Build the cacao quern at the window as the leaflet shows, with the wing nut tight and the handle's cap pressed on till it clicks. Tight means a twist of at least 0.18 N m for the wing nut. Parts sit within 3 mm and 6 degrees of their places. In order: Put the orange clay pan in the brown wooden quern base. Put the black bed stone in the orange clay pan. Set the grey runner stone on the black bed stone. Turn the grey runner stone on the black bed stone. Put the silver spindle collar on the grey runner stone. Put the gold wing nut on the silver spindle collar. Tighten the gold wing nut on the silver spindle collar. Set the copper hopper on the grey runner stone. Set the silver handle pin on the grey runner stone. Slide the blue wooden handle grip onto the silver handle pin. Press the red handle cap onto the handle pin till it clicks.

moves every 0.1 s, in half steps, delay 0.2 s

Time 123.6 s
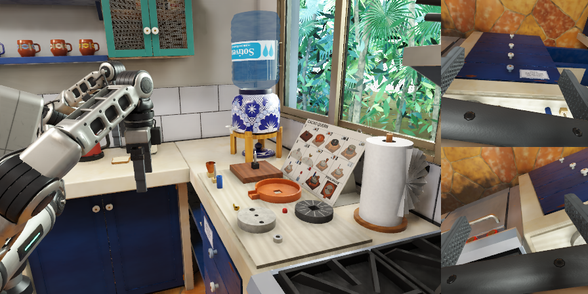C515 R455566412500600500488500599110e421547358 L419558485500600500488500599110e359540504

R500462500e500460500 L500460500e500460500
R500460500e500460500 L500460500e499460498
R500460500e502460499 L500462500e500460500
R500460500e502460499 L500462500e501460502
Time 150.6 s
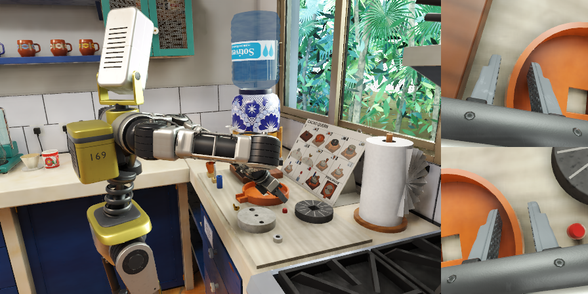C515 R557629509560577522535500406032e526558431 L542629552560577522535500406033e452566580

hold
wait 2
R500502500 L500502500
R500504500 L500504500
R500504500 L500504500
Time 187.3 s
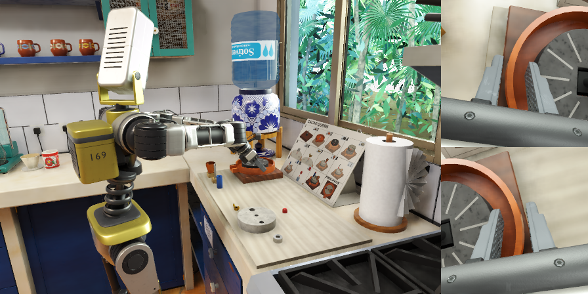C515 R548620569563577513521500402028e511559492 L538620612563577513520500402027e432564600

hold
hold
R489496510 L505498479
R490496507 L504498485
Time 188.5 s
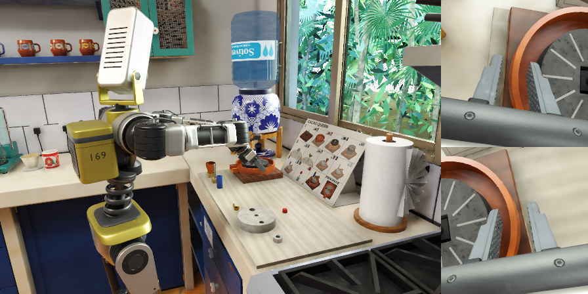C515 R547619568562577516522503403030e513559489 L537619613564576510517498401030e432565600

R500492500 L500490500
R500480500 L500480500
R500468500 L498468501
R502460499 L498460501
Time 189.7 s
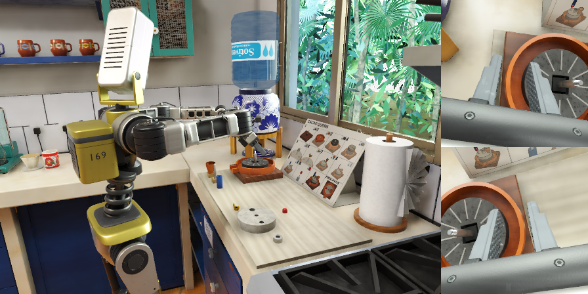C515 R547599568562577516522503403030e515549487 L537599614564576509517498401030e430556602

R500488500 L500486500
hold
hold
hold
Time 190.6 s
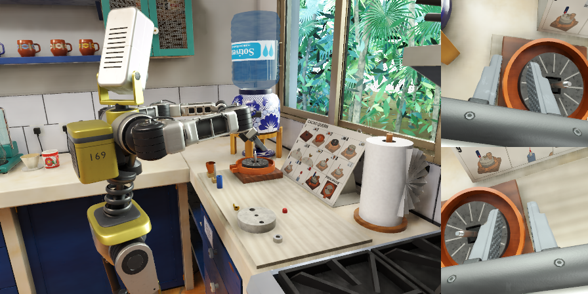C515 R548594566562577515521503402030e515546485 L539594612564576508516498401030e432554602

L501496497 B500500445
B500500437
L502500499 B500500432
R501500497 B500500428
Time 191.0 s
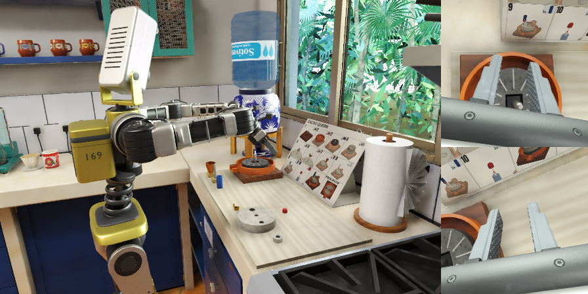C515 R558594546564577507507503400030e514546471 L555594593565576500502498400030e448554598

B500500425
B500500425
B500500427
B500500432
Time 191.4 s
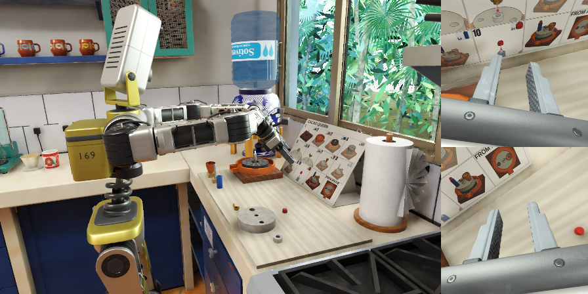C515 R568594512564577493485503401030e509546449 L576594559563576485480498402030e472554588

B500500438
B500500445
R499500503 B500500454
L499500503 B500500464
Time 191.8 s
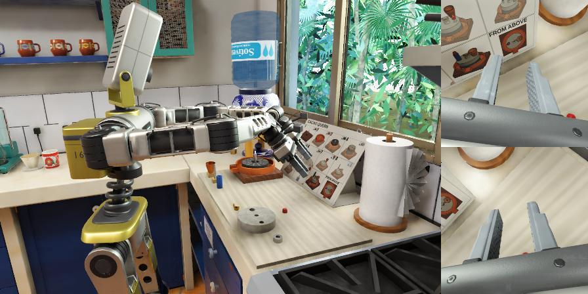C515 R571594479561577479465503406030e499546429 L588594523558577473460498408030e493554573

B500500476
R501500502 L499500503 B500500488
R502504504 L500504504
hold
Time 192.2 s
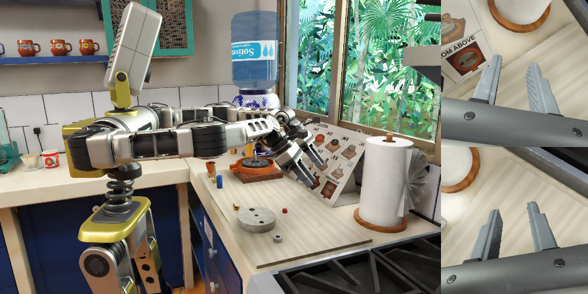C515 R569594461558577473454503411030e492546420 L591594502555576466449498414030e502554563

hold
L499500498
hold
hold
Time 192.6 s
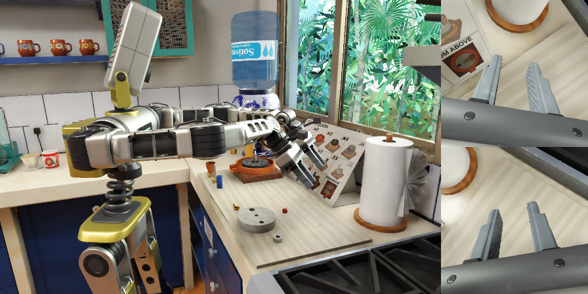C515 R569594460558577472454503411030e491546420 L591594502555576466449498414030e502554563

R498500501
R488500499500502500500 L492500497500502500500
R476502496500506500500 L482502495500504500500
R462506496498510501500 L474506493500506500500
R454510498498512501500 L469512491502510499500
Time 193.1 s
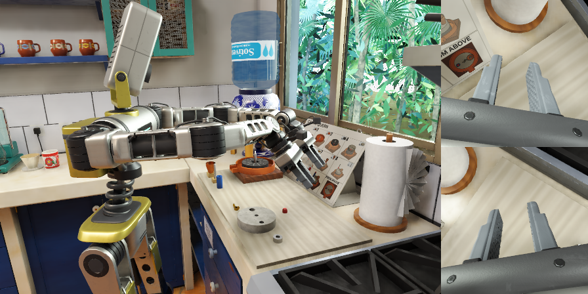C515 R568594460558577472453503412030e491546419 L590594502554576465448498414030e502554563

R448514499498512501500 L463514489502510499500
R445516498499512503500 L463514487500510500500
R444516499499514503500 L462514485500510500500
R445514496498514501500 L462516485502512499500
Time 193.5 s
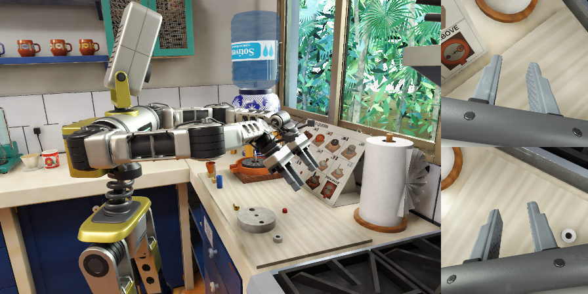C515 R558596460555576466446502416030e491546416 L584596500553576463443499418030e500555568

R445514496498514501500 L462516485502512499500
R445516498499514503500 L462516485501510502500
R447518501499514503500 L462516485501512502500
R448520503498516501500 L464518486500516500500
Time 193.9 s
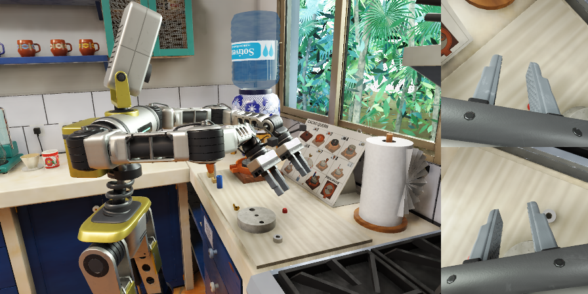C515 R546600459551577460438501422030e491547414 L575600496550576459437500423030e499556572

R447520506500516500500e503492514 L466522485500516500500
R445522507501516502500e503474519 L466524485500516500500
R445522507500518500500e503470523 L463524485500518500500
R445524507500518500500e503476528 L465522484500518500500
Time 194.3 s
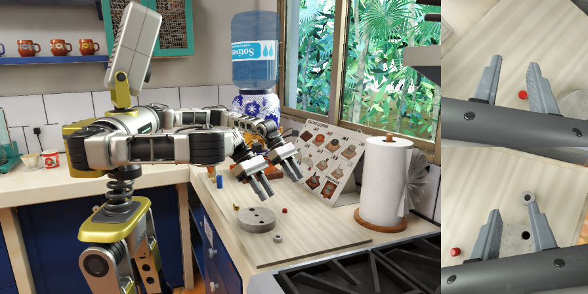C515 R534604459545577455429500429030e491548416 L567604493545577454429500430030e497558574

R445524507501518502500e502486526 L466522485500516500500
R445524507501516502500e502490526 L466522485498516501500
R448526508500516500500 L467524483498518501500
R452530506500516500500e503502528 L469530482500518500500
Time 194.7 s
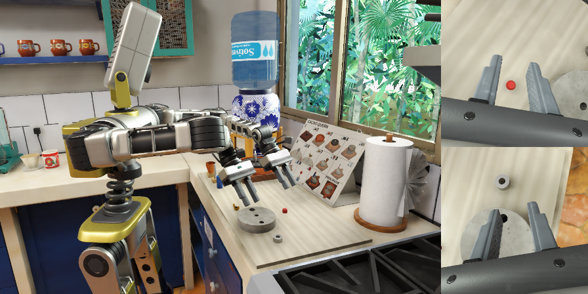C515 R521609461539577449420500440030e491543421 L559609489539577449420500440030e496561576

R458536505499516503500e502500530 L473536482500514500500
R467536505501514502500 L479536484500512500500
R475530503500510500500 L485532487500510500500
R483524502500506500500 L491522491500506500500
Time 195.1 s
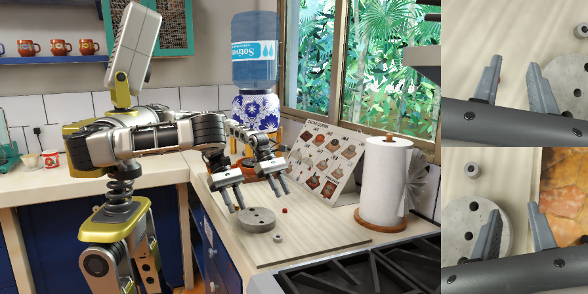C515 R511616462532577444414500450030e492543427 L553615485532576444413500450030e495564576

R491512500 L494512496
hold
R500500500
hold
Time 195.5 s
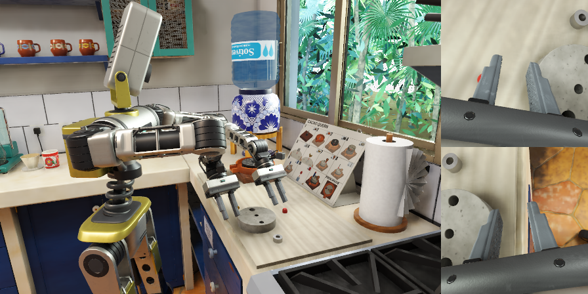C515 R507621462529577443411500454030e492546429 L550621483529576442411500455030e495567575

hold
R502502499 L501504502501502502500
R502506499 L501508502
R504510498501500497500 L497514499499502503500
R505510497 L497518499
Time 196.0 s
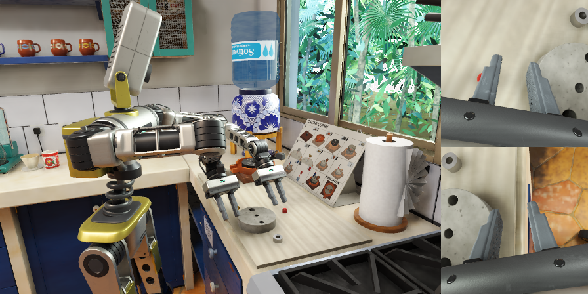C515 R507621462529577443411500454030e492546429 L550621484528577443410499455030e495567575

R506512499501498497500 L499522498499502503500
R506516499502498495500 L499522498499502503500
R504518500 L499520498
R503516501 L498520501
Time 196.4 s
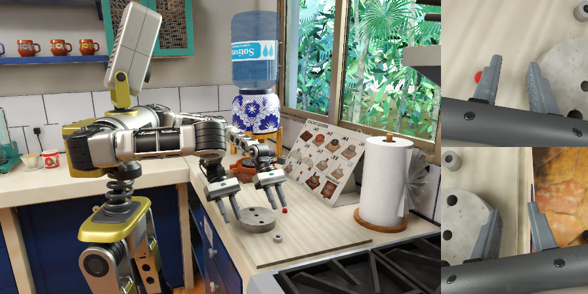C515 R508624462531577444411502454030e492548429 L550626483526577442410497457030e495569574

R501514502 L498516501
R501510502 L498512501
hold
R500502500
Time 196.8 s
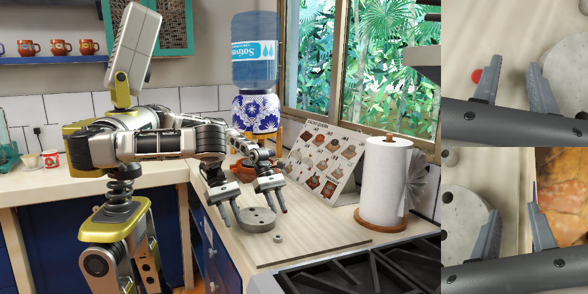C515 R508627462532576444411504454030e492550430 L549629483525577441410497457030e495571573

hold
hold
R501500502
R506500504 L496500497
R510500506 L490500494
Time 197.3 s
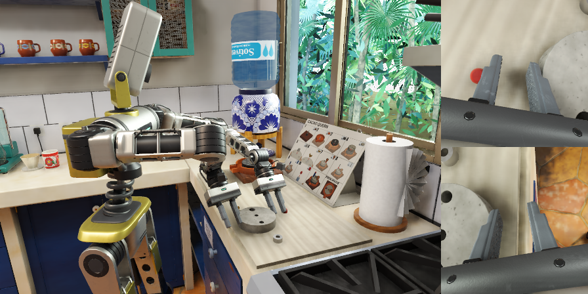C515 R509628462532576444412504454030e492550430 L549630483525577441410497457030e495571573

R512500507 L488500495
R515502508 L488500493
R517502507 L485500492
R518502509 L483500488
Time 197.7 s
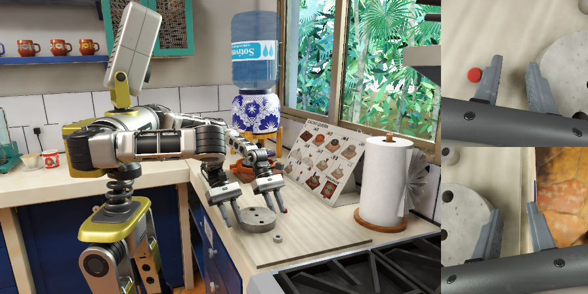C515 R509628462531576444411502454028e492550430 L548630483527577442410498456028e495571573

R518502509 L480500487
R518502509
L480500486
R520502508
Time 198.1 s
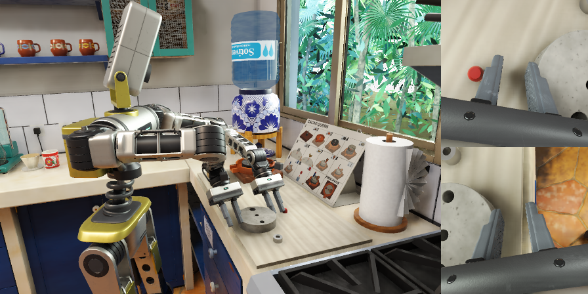C515 R510628463531576443411501454027e492551431 L548630483528577443411499455027e495571574

L479500484
hold
hold
R512502505 L485500487
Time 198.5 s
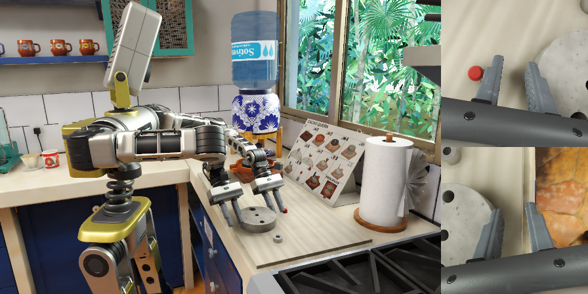C515 R510628463530576443411501454026e492551431 L548630483529577443411500455027e495571574

R504502504 L492500493
R499504503 L496500497
R495504503 L503498501
R495508503 L503496501
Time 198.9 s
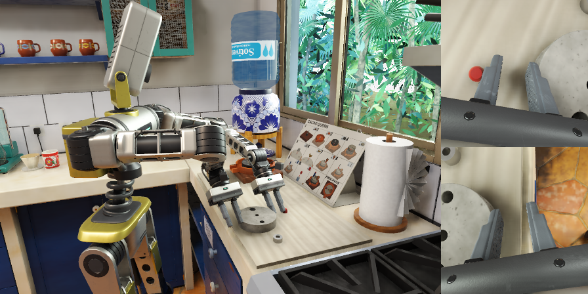C515 R510628463531576443411502454029e492551431 L549630483527577442410499456029e495571574

R498510501 L501494502
R500506500
hold
hold
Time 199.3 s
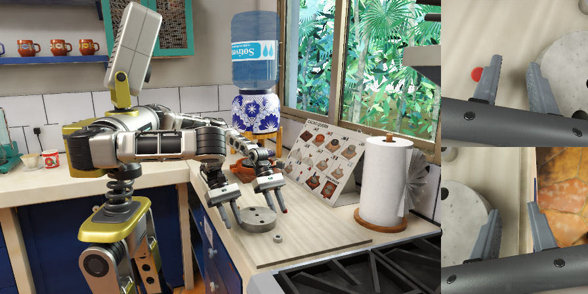C515 R509629463532576444412504454030e492552431 L549629484526577441410497457030e495571574

R503500501 L499500498
R508498503 L494500496
R512498505 L488502495
R514498506 L487504491
R517496507 L483506488
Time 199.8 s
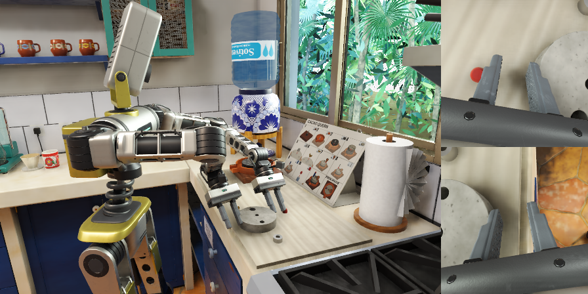C515 R509629463532577444411503454029e492552431 L549629484526577442410497457029e495571574

R519494506 L482506486
R520494508 L482508486
R521494507 L480510486
R520492508 L477510485
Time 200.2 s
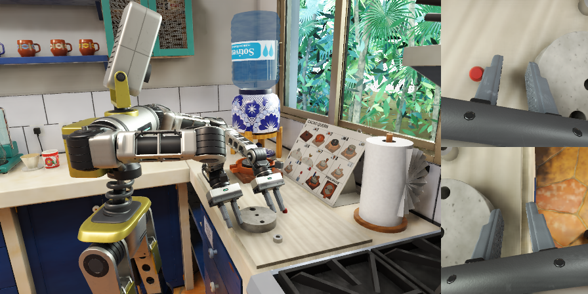C515 R510629463530577443411501454027e492552432 L549629484528577442411499455028e495571574

R520492508 L476510483
R522494509
L476510483
hold
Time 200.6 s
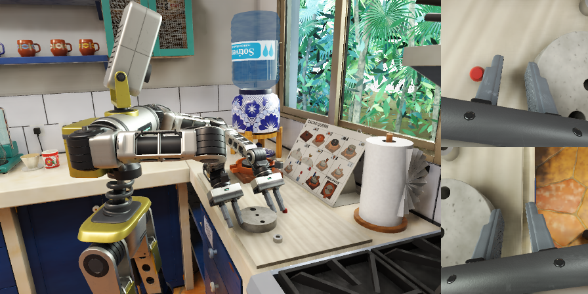C515 R510629464530577443411500454027e492552432 L549629484529577443411499455027e494571574

hold
R521490510 L477504480
R521486510 L478500478496506506500
R520482508 L478492478496506504500
R519480506 L476484478
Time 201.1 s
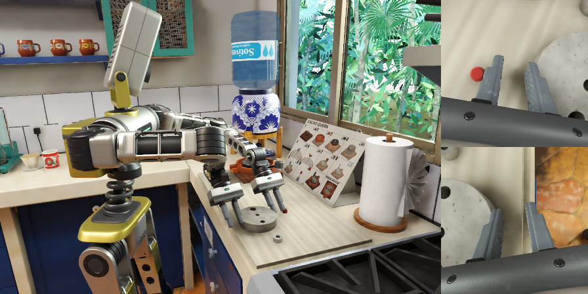C515 R510629464529577443411500455027e492552432 L549629483529577443411500454026e495571574

R517480507 L474482479
R518480509 L475484481
R521482505503494492500 L476488483494502505500
R521484503503490492500 L475490486494498505500
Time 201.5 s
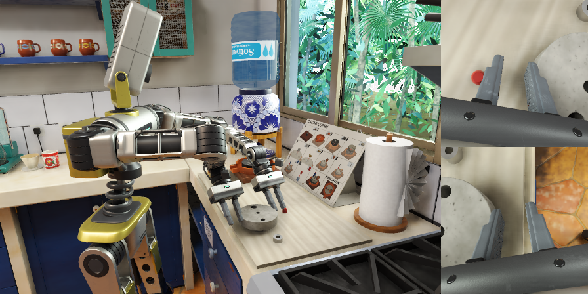C515 R510627464529577443411500454027e492550432 L549626483529577443411500454026e495570574

R523488502504486494500 L471492487496496504500
R525490501504484494500 L471494487496494504500
R525490501505484491500 L470496488494494505500
R525490501505484491500 L470496488494494505500
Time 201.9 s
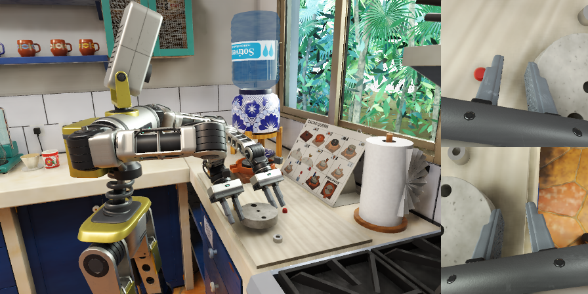C515 R511625463533577445414499449027e492549430 L549625484533577445414500449026e494569575

R526490503504484494500 L471494487494494505500
R527490505504484494500 L471494486494494505500
R525488506505482491500 L472494485494492505500
R525488506505482491500 L471494483494494505500
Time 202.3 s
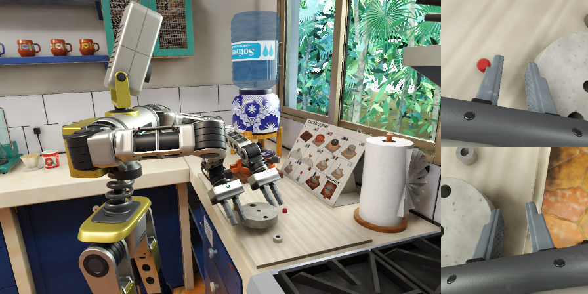C515 R513625461538577448420499440027e492547427 L548624486539576448420500441026e493570577

R525490506505482493500 L470494484494494505500
R526490507505482493500 L470494484494494505500
R527488509505482493500 L471494483493494504500
R526488507505484493500 L471494481493494504500
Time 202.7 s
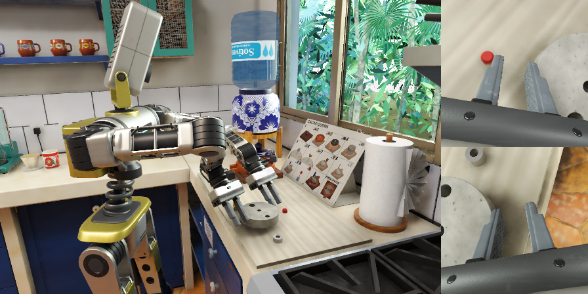C515 R515625459543577453427500432027e492545424 L547624488544577453426500432026e492571578

R525490510505482493500 L470492479493494504500
R525490510505482493500 L472492478491494504500e501500497
R524488513505482493500 L472492478491496504500
R524488513505482493500 L472492478493496504500
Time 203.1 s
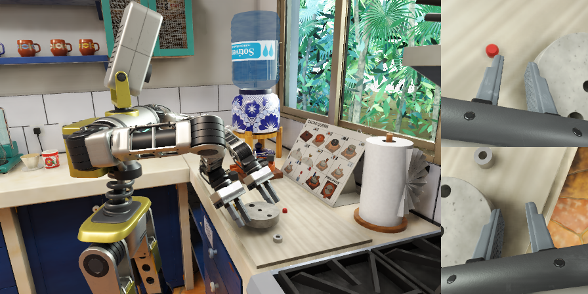C515 R517625457548577458434500425026e491543421 L546624490549576458434501425026e491572579

R522488514505482493500 L472492478493494504500
R520488514505482493500 L472492476491496504500
R520490517505486493500 L474492475491500504500
R520490517506488495500 L474494475493502504500
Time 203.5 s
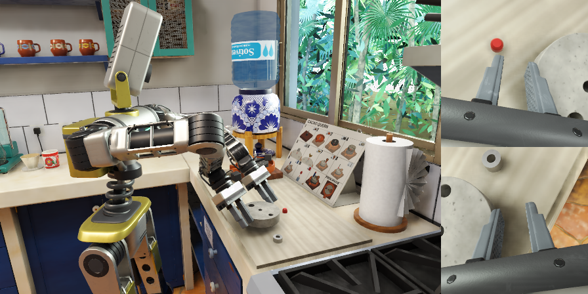C515 R519624456552577463442500418027e491541417 L545623491553576463442501419026e491572579

L476494474493504504500
hold
hold
R517486521505492493500 L481490471491506504500
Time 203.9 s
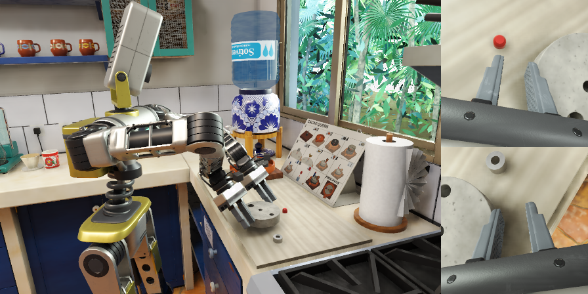C515 R520624456553577465446500416027e490541416 L545623492554576465445501416026e491573579

R523480520505490493500 L484484472491504504500
R530476516505486493500 L487480473492500502500
R534474515506484495500 L489478474492496502500
R537472515506482495500 L491476473490496503500
R537470517506480495500e493476490 L494474474490496503500
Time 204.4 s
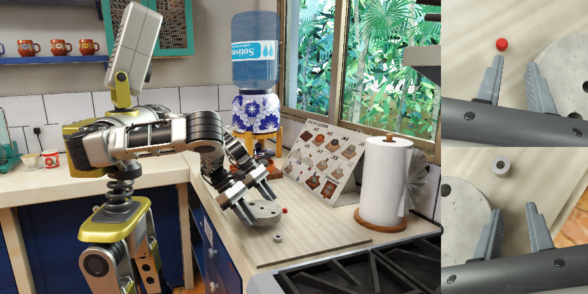C515 R523623455555577467449500414027e490539414 L546622492556576467449501414026e491573578

R538470519506480495500 L493472477492496502500
R537470520504480496500 L494470474492494502500
R535468521504480496500 L494472474492494502500
R535468521506482495500 L494474474492496502500
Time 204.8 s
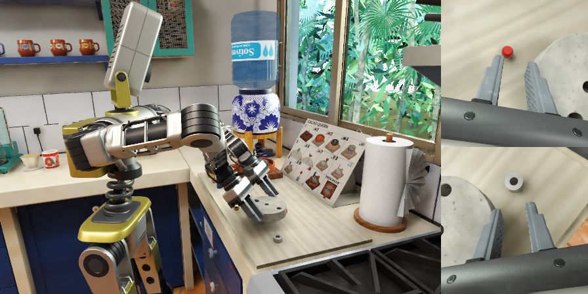C515 R529619454558577473458499409027e488535411 L548618493559576472457500410026e493572577

R537470522506482495500 L495472476489496501500
R537470522506480495500 L495472476489494501500
R533470522506480495500 L497472475491494500500
R533468522507480496500 L497472472491494500500
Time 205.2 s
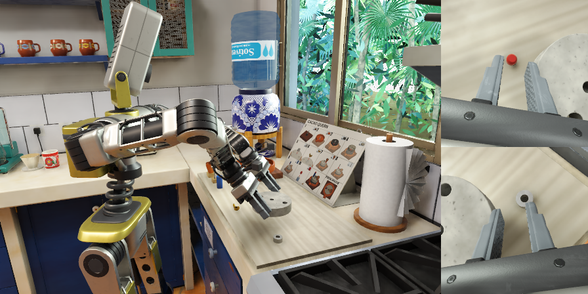C515 R535615454560577478467498406027e487532408 L550614494561576478467500406026e494571575

R533470522507480496500 L498474474491494500500
R534472523507480496500e493486495 L500474473491496500500
R535474525505480497500 L502476472491496500500
R535476525505480497500 L504476471491496500500
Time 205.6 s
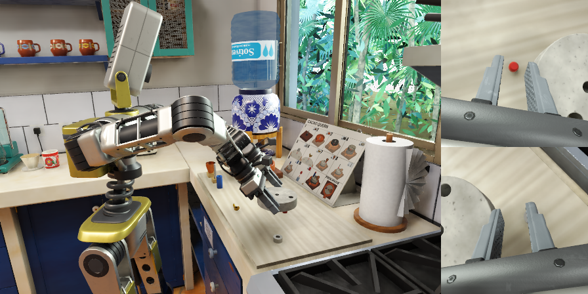C515 R541610453562577484477498403027e485530404 L552610495563576484477499403027e496570572

R533480526507480496500 L506476471493496499500
R533482526507482496500 L505476469493496499500
R531482527507482496500 L505478469491496500500
R533480531507480496500 L507480470491496500500e512490479
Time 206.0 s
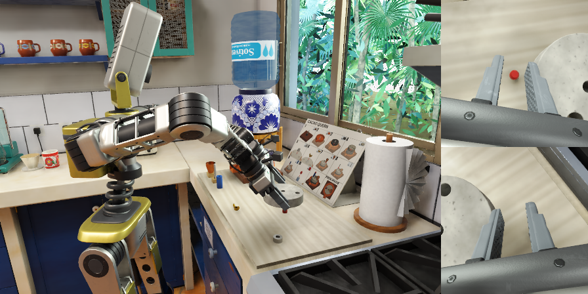C515 R549607452563577490487498401027e484529403 L555607495565576490486499401026e498569569

R531480531507480496500 L507480470493496499500
R531480531507480496500 L507480470493496499500
R532480533508480498500 L509478469490496498500
R530480534510482497500e504498509 L509478469490496498500
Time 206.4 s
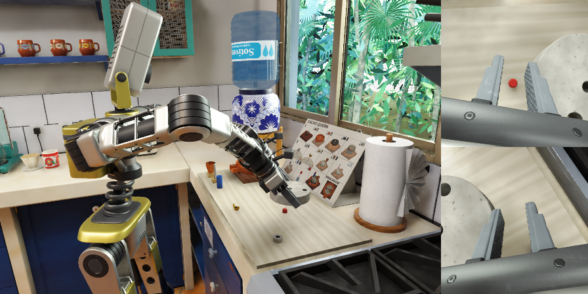C515 R556605452564577496496498400027e484529402 L559604495565576497495500400026e500567565

R528482535509482496500 L509478469492496497500
R528480535507480496500 L508478467493496499500
R527480538508480498500 L509478469491496500500
R529478537508480498500 L511478468490496498500
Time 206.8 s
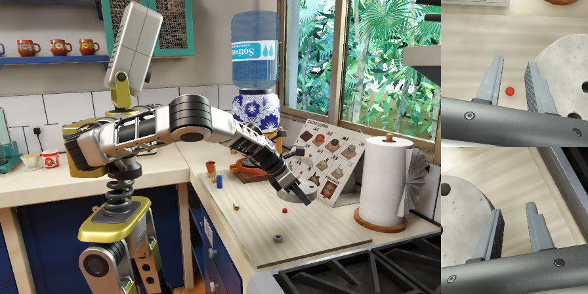C515 R563603452564577502505498400027e484530403 L562602495566575503505499400026e501566561

R530482539507480496500 L513478467492498497500
R530482539507480496500 L512478465492498497500
R528480540510480497500 L510478466492496497500
R527480540510482497500 L511478468490496498500
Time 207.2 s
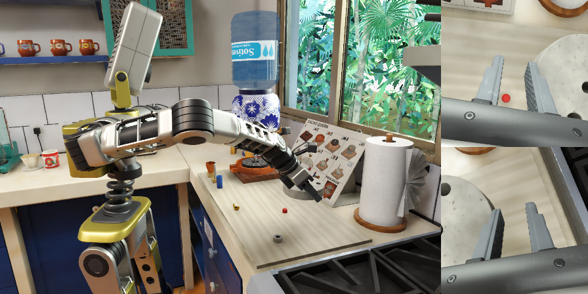C515 R571601452563577507514498401027e485532404 L566600495565576509514500401026e503565557

R527482540508482498500 L511478468490496498500
R528482540508480498500 L510478466492496497500
R526482539508482498500 L513478467492496497500
R520482537508482498500 L515480466492498497500
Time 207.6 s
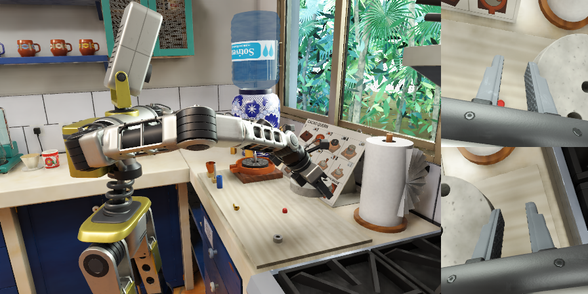C515 R578599453562577513523498403027e487536406 L569597495564576514523499403026e504563552

R515484539508484498500 L512482470492500497500
R509488540508488498500 L507484470492502497500
hold
R494492538506492499500
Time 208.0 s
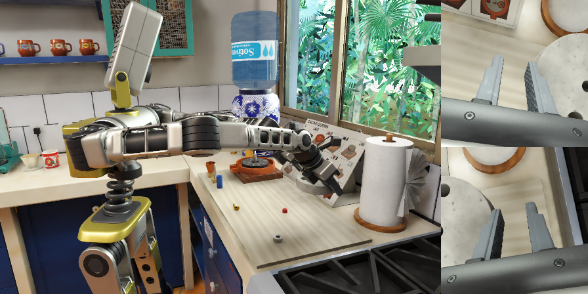C515 R585597453561577518530499405027e489541409 L573595494562576519530500405026e505562547

hold
hold
hold
B500500501
